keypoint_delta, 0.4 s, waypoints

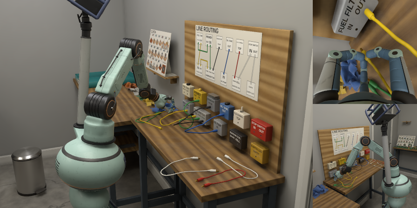R 88 671 2053, 68 63 37, -56 78 -30, 7, tips 0 -9 129, 13 5 132, -12 3 132. Base. Camera 714, -1 29 96, 100 2 0

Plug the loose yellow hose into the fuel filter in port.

R506501497496503500504493504t500501500i488496491m515499489 B500500500
